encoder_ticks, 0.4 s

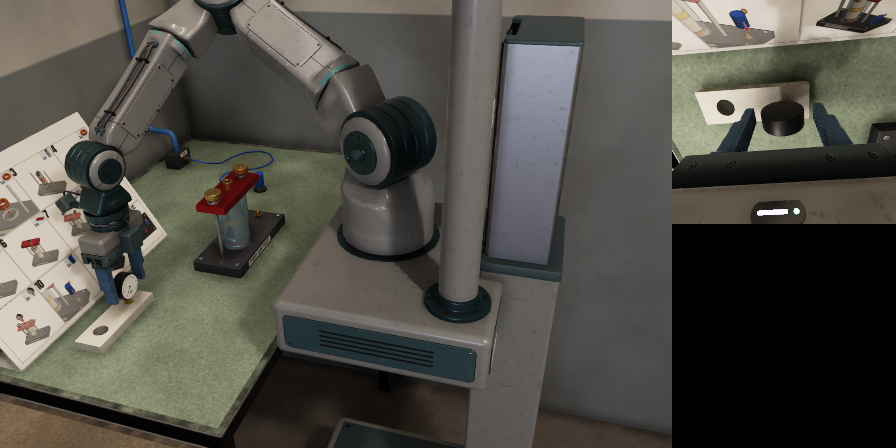R joints -152 -60 -120 116 -70 52 72, 493 132 53, 0 1 -100, 1 -100 -1, 67. Torso joints 555. Base. Camera -162 836 671, 30 -81 -50, -95 -32 -5
322,1368,681,3365,1247,2636,2864,67,555,0,0,2048

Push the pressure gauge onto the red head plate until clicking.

322,1369,679,3367,1247,2634,2871,38,555,0,0,2048
